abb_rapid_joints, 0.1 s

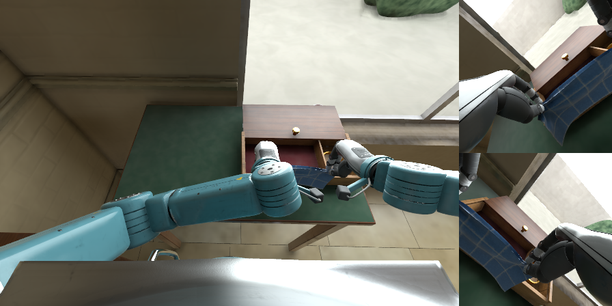R joints 64 77 -98 140 6 -63 89, 372 -278 990, 17 0 -99, 99 -1 17, 0, tips 15 32 124, 21 46 124, 3 44 124. L joints 37 -5 -75 105 -14 -105 70, 370 -91 988, 17 0 -99, -99 1 -17, 0, tips 17 -46 122, 21 -60 124, 3 -47 123. Torso joints 415. Base. Head 0 57. Camera 107 0 1458, 55 0 -83, 0 -100 0
T_ROB_R: MoveAbsJ [63.6,76.9,-98.2,140.2,6.4,-63.4,89.5], vmax, fine, tool0;
T_ROB_R: g_MoveTo 0.0;
T_ROB_R: Set_thumb [15.3,31.7,124.1];
T_ROB_R: Set_index [21.1,45.8,124.1];
T_ROB_R: Set_middle [3.2,43.8,123.6];
T_ROB_L: MoveAbsJ [36.7,-4.8,-75.1,104.6,-14.4,-105.0,70.2], vmax, fine, tool0;
T_ROB_L: g_MoveTo 0.0;
T_ROB_L: Set_thumb [17.3,-46.2,122.0];
T_ROB_L: Set_index [20.5,-59.9,123.8];
T_ROB_L: Set_middle [3.3,-47.5,123.5];
Set_torso [414.5];
Set_base [0.0,0.0,0.0];
Set_head [0.0,56.5];

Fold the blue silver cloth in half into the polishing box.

T_ROB_R: MoveAbsJ [62.6,76.9,-98.7,138.8,4.8,-62.0,90.3], vmax, fine, tool0;
T_ROB_R: g_MoveTo 0.2;
T_ROB_R: Set_thumb [18.2,59.9,113.0];
T_ROB_R: Set_index [18.8,28.4,115.4];
T_ROB_R: Set_middle [5.2,37.4,119.2];
T_ROB_L: MoveAbsJ [37.7,-4.4,-77.3,103.3,-13.6,-103.7,73.3], vmax, fine, tool0;
T_ROB_L: g_MoveTo 0.1;
T_ROB_L: Set_thumb [18.1,-67.1,111.2];
T_ROB_L: Set_index [20.2,-47.3,119.5];
T_ROB_L: Set_middle [4.5,-41.4,119.9];
